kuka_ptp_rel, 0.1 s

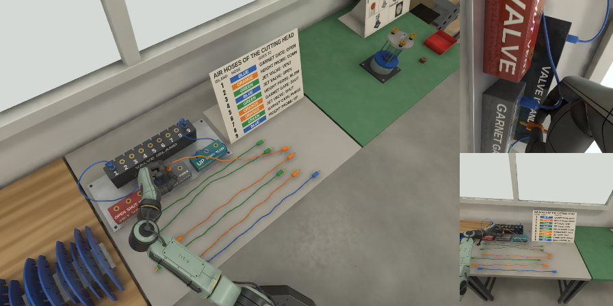R joints -26 31 70 -68 -63 -2, 790 101 83, 31 -87 -38, 95 29 9, 0, tips 22 43 128, 24 69 131, 8 54 76, -14 51 68. Torso joints 614. Base. Camera 384 187 948, 36 -30 -88, -52 -85 7

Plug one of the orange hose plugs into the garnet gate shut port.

PTP_REL {A1 -0.01, A2 0.01, A3 -0.51, A4 -0.28, A5 0.08, A6 0.30}
SET_thumb({thumb_x 1.0, thumb_y 1.0, thumb_z -0.1})
SET_index({index_x 0.3, index_y -1.0, index_z 0.0})
